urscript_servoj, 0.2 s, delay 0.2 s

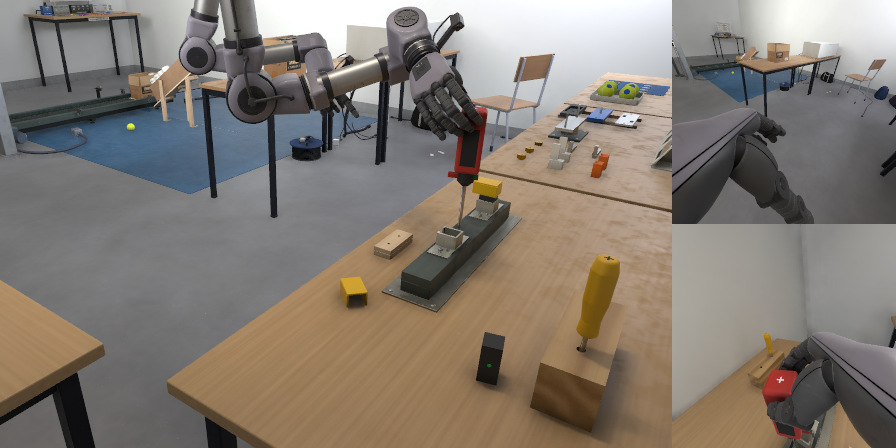R joints -1 -2 109 -60 -89 124, 421 -421 264, 58 -41 -70, -50 -86 9, 36, tips 15 21 124, 23 71 126, 5 72 125, -13 72 121, -36 84 110. L joints -21 5 120 139 78 -58, 361 326 103, 60 12 -79, 25 -97 4, 96, tips 15 12 123, 26 -105 124, 5 -106 125, -16 -106 122, -40 -102 103. Torso joints 588. Base. Camera 39 -1236 475, 17 89 -43, 98 -18 2
servoj([-0.0191, -0.0344, 1.8972, -1.0407, -1.5595, 2.1637]) # right
rq_move(160) # right
set_thumb([0.015, 0.021, 0.124]) # right
set_index([0.023, 0.071, 0.126]) # right
set_middle([0.005, 0.072, 0.125]) # right
set_ring([-0.013, 0.072, 0.121]) # right
set_little([-0.036, 0.084, 0.110]) # right
servoj([-0.3732, 0.0871, 2.0918, 2.4320, 1.3625, -1.0122]) # left
rq_move(0) # left
set_thumb([0.015, 0.012, 0.123]) # left
set_index([0.026, -0.105, 0.124]) # left
set_middle([0.005, -0.106, 0.125]) # left
set_ring([-0.016, -0.106, 0.122]) # left
set_little([-0.040, -0.102, 0.103]) # left
set_torso([0.588])
set_base([0.000, 0.000, 0.0000])

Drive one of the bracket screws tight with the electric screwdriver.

servoj([-0.0214, -0.0379, 1.8893, -1.0421, -1.5535, 2.1722]) # right
rq_move(199) # right
set_thumb([0.019, 0.060, 0.109]) # right
set_index([0.021, 0.050, 0.119]) # right
set_middle([0.005, 0.060, 0.122]) # right
set_ring([-0.013, 0.067, 0.120]) # right
set_base([0.000, 0.000, 0.0001])
